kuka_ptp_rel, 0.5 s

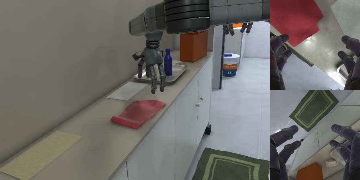R joints 95 30 -83 97 96 -99 -23, 644 -39 1124, 0 0 -100, 0 100 0, 79, tips 22 -49 176, 22 49 176, -22 49 176, -22 -49 176. L joints 60 92 -70 98 -93 69 11, 556 512 951, 20 2 -98, 98 8 20, 128, tips 22 74 176, 22 -73 176, -22 -73 176, -22 74 176. Torso joints 676. Camera -434 884 1320, 89 -26 -36, -31 -95 -7

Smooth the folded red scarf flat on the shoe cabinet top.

R: GRIP(79.9)
L: PTP_REL {A1 -0.12, A2 -4.95, A3 1.08, A4 -3.52, A5 -6.19, A6 10.10, A7 19.21}
